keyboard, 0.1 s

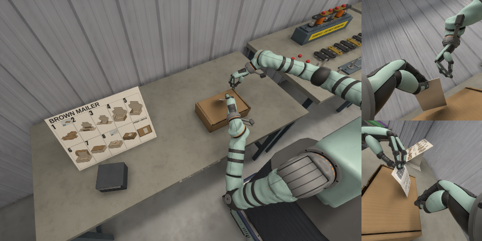R 279 742 722, -14 97 -20, -99 -13 5, 0, tips 11 41 102, 18 37 104, 3 39 104. L 234 722 620, 1 52 85, 28 82 -50, 0, tips 12 -34 104, 16 -41 105, 4 -45 104. Base. Camera 896, -1 83 56, 100 2 0

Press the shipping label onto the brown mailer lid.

R> a1 s1
